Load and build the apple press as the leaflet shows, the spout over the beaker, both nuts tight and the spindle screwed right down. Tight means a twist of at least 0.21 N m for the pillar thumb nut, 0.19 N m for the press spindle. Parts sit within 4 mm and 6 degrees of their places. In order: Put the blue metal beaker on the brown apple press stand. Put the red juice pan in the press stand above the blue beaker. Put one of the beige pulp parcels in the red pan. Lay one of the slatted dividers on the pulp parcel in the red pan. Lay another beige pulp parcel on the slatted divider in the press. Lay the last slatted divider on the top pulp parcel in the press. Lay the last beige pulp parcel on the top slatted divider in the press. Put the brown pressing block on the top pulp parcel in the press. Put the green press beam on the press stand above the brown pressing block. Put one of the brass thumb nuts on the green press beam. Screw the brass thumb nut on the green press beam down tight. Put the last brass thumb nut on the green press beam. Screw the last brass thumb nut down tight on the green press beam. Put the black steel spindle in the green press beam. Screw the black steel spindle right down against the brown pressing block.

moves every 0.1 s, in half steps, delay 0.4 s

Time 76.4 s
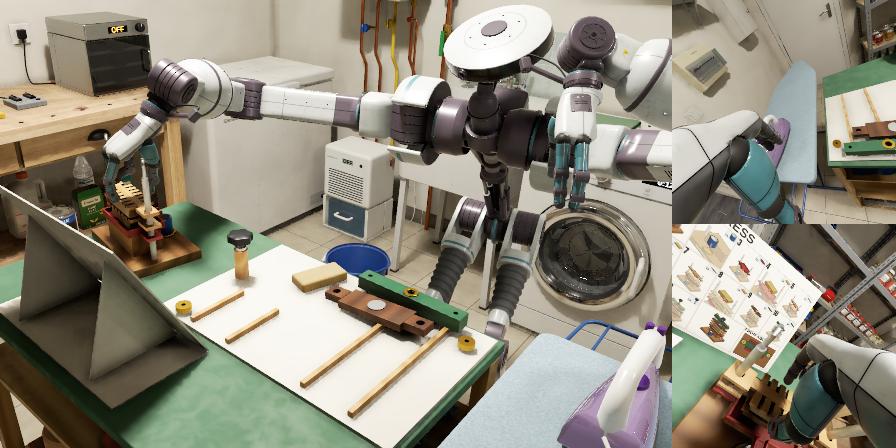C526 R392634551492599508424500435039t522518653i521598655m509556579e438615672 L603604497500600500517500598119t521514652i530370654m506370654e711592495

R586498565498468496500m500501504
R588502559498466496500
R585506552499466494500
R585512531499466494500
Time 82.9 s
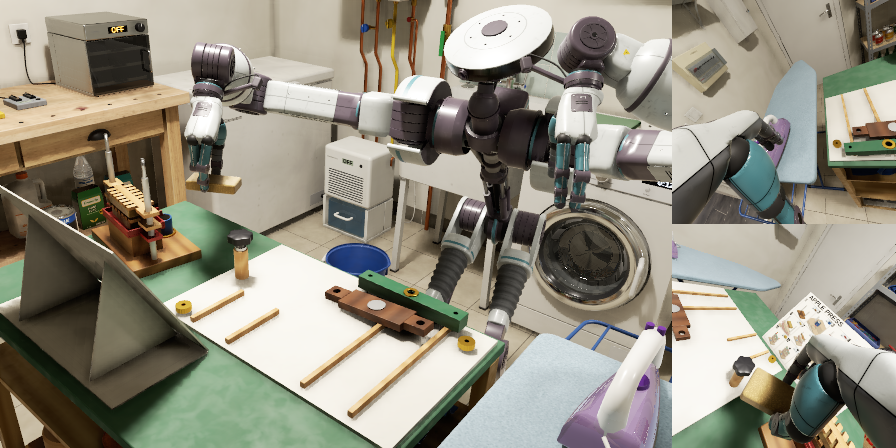C526 R433626549500600498480498402030t521523653i522592655m509556578e440613682 L603604497500600500517500598119t521514652i530370654m506370654e711592495

R417510505502536501500
R415514487502534501500i502484497
R417516473501532503500
R427514466501530503500e483494453 Le500500500
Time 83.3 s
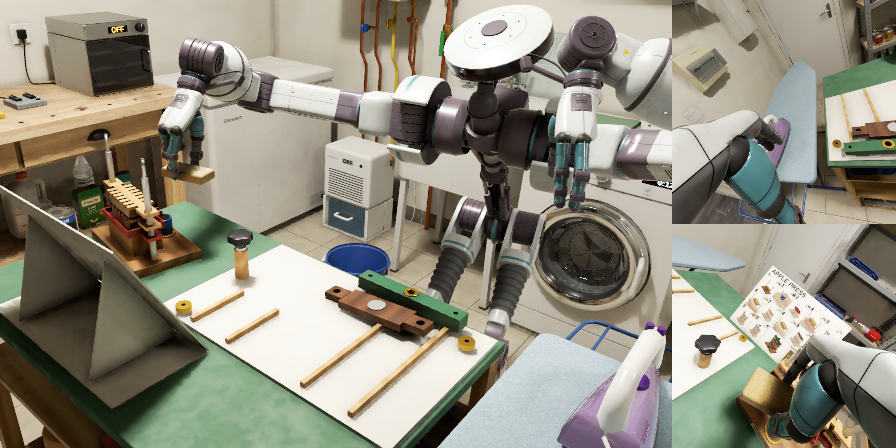C526 R416626563499600497455497411030t522523653i522592655m509556578e445615693 L603604497500600500517500598119t521514652i530370654m506370654e711592495

R442512464501524503500
R460506471501516503500
R472506477501512503500
R484502487
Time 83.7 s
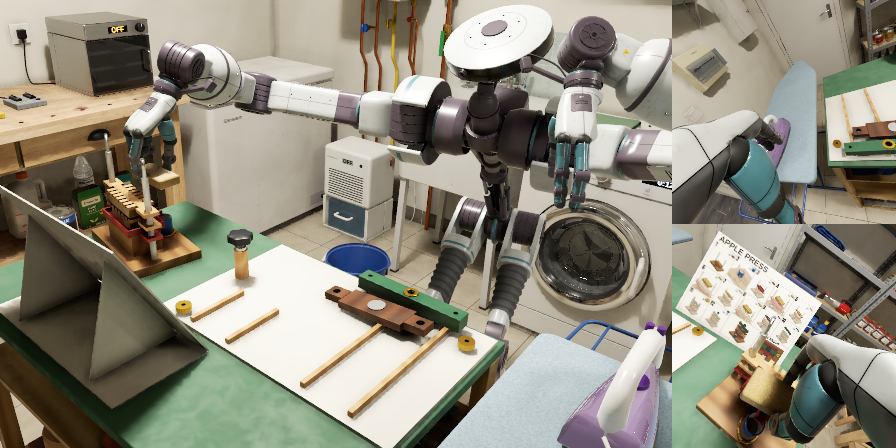C526 R395630561499600498432498427030t522523653i522591655m509556578e441615685 L603604497500600500517500598119t521514652i530370654m506370654e711592495

hold
hold
hold
hold
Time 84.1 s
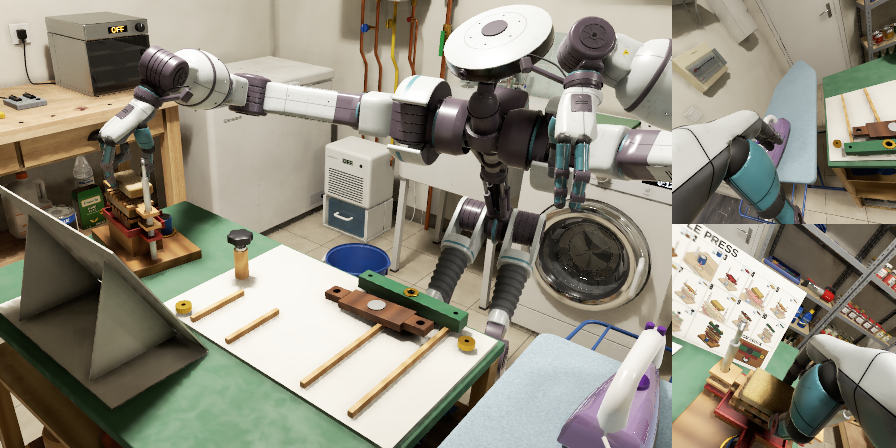C526 R387631556499600499424498435030t522523653i522591655m509556578e440614679 L603604496500600500517500598119t521514652i530370654m506370654e711592495

R500504500497500501500
R500510500496502502500
R500510500
R501508498
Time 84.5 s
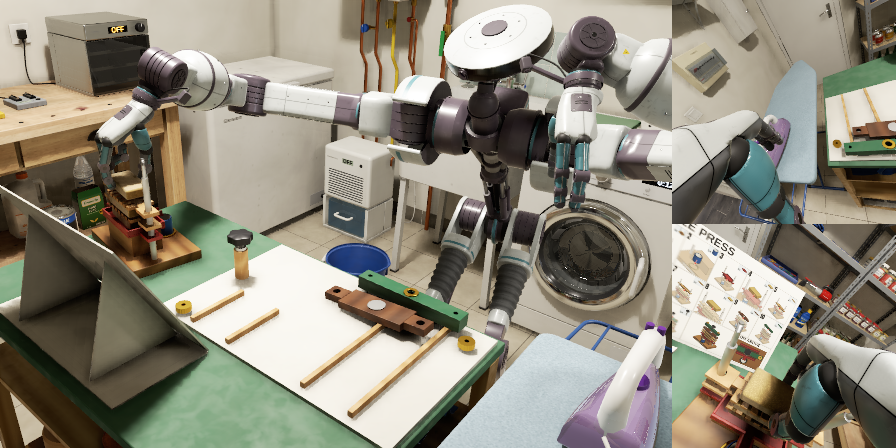C526 R387631556498600499423498436030t522523653i522591655m509556578e439614678 L603604497500600500517500598119t521514652i530370654m506370654e711592495

R501506498
R500506500
hold
hold
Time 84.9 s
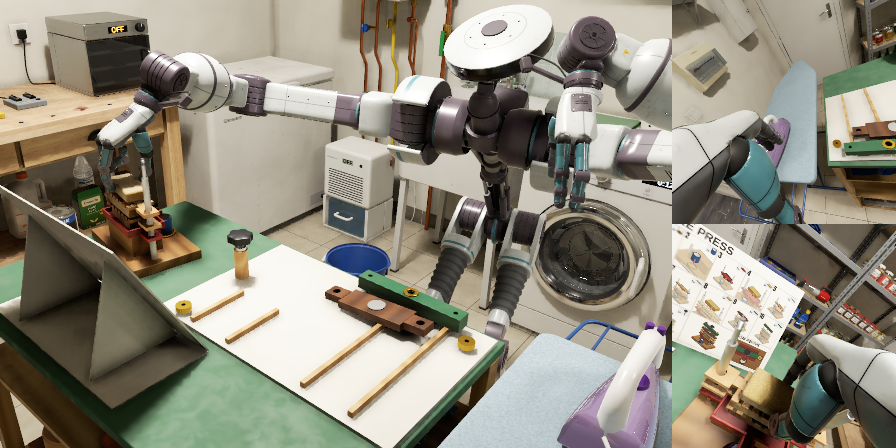C526 R386633556497600497423496437030t522523653i522591655m509556578e440615680 L603604497500600500517500598119t521514652i530370654m506370654e711592495

hold
R500502500t500509499i501491499
Rt500501500i500499500
R500502500t500499500i500501500
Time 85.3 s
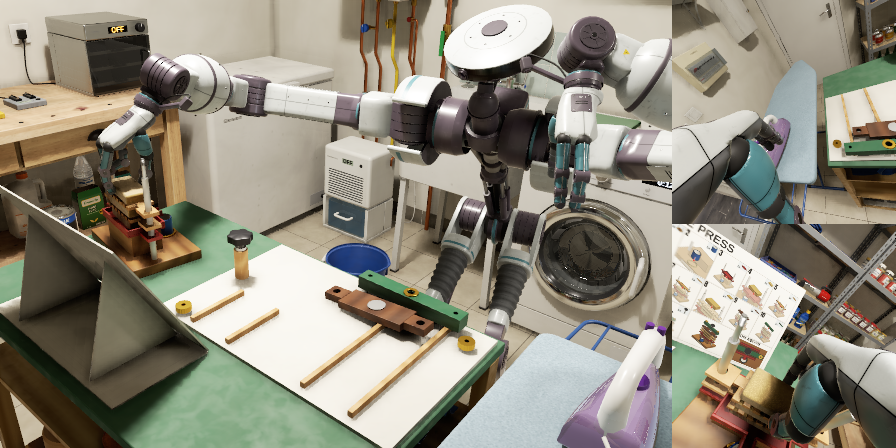C526 R386634556497600497423496437030t522523653i522591655m509556578e440615680 L603604497500600500517500598119t521514652i530370654m506370654e711592495

R500500500
R500498500t500499500i500501500
R502494501
R502474501t500495500i500505500m500500501
R507454504t500493500i500509500m500499507
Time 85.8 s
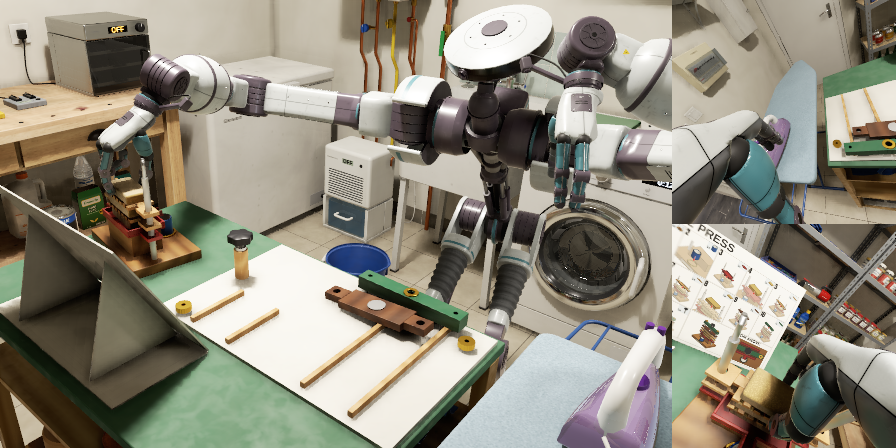C526 R386635556497600497423496437033t522521653i521593655m509556578e440615680 L603604497500600500517500598119t521514652i530370654m506370654e711592495

R532454521500498500500t500491500i500511500m500498509
R559468537t500504500i500497500m500499513
R579486548499496497500t500507500i500491500
R590498546t500507500i500490500m500501505
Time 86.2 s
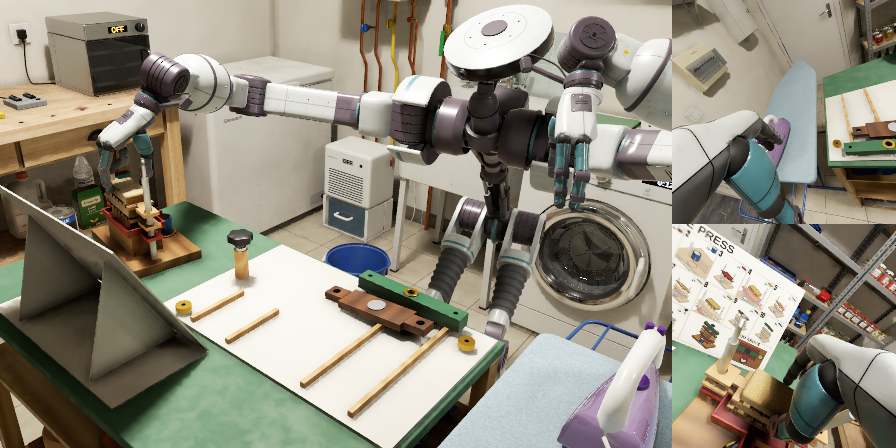C526 R387631556497600497423496437037t521518653i521597655m509555579e440614679 L603604497500600500517500598119t521514652i530370654m506370654e711592495

R597510524501496496500t500505500i500497500
R601516493501494496500i500497500
R596522461501494496500t500503500
R586524437501496496500t500501499i500495499e482492454 Le502500501
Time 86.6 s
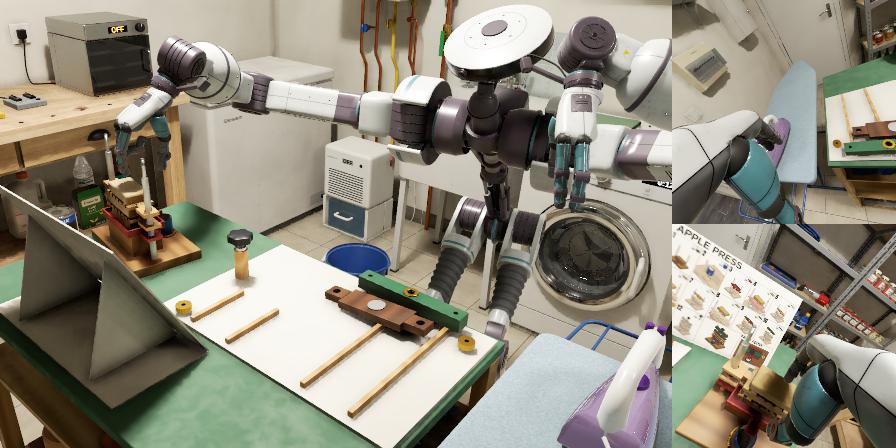C526 R398625562497600496424495435037t521518653i521597655m509554592e442614687 L603604497500600500517500598119t521514652i530370654m506370654e711592495

R579524425501496496500t500506499i501492499m500500497
R576518423501496496500t500501500i500500499m499500500
R578522427501496496500i500503500m500500501
R583520430499496497500
